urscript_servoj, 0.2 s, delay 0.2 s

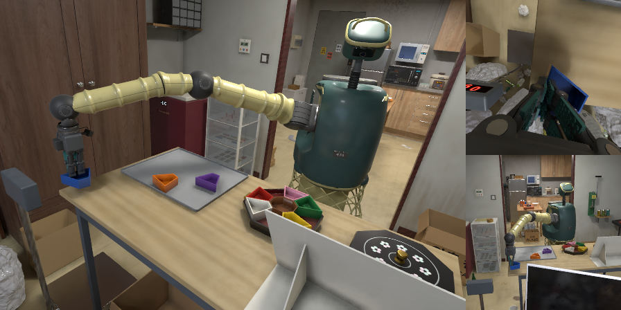R joints 121 48 -5 34 -18 -77 -15, 738 -950 72, 0 0 -100, 44 90 0, 2. Torso joints 530. Camera 1409 -195 565, -88 -23 -40, -29 95 9
servoj([2.1073, 0.8316, -0.0922, 0.5896, -0.3181, -1.3520, -0.2678])
rq_move(250)
set_torso([0.530])

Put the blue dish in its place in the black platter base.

servoj([2.2980, 0.7661, -0.2152, 0.7995, -0.3200, -1.2929, -0.3004])
rq_move(255)
